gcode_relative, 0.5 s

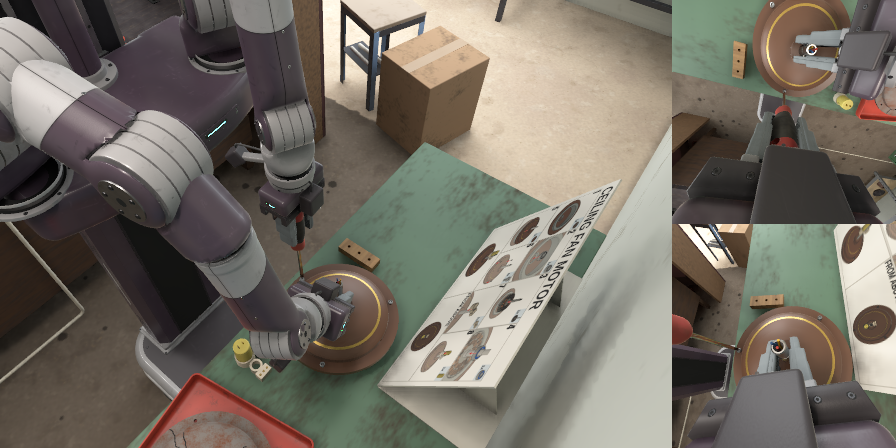R 419 47 102, -12 70 -71, 99 17 -1, 18. L 323 58 203, 0 0 -100, 7 -100 0, 33. Base. Camera 679 -282 865, -38 47 -80, 78 63 0

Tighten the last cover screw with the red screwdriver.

T1 G91 G1 X0.0 Y0.0 Z0.0 A0.0 B0.0 C0.0 S0.0
T2 G91 G1 X0.3 Y1.7 Z0.1 A-0.4 B0.3 C42.2 S23.4
